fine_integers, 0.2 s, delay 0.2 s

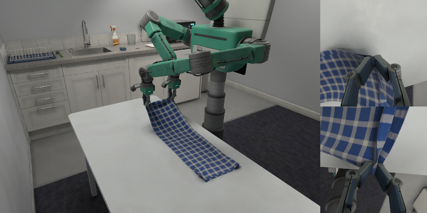R 328 -69 151, 0 -17 -99, -1 -99 17, 5. L 511 -71 150, -1 -17 -98, 0 -99 17, 3. Base. Camera 1056 1046 715, -45 -78 -43, -86 50 -1
32799,-6859,15102,29689,-121,-6,515,51093,-7070,14978,29683,-50,-100,307,0,0,0

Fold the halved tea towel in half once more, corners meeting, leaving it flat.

32795,-7192,15076,29704,-118,-4,0,51102,-7391,14951,29702,-48,-97,71,0,1768,3
